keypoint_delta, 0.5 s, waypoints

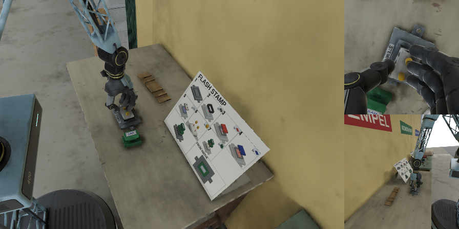R -178 742 695, 1 100 1, 67 -1 74, 20, tips 0 -24 176, 30 21 178, 0 19 176, -30 21 178. Base. Camera 1616, 6 75 66, 100 -8 0

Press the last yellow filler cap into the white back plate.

R498499498496499494502500501t500500500i500499500m500505504r500501501 B500500500
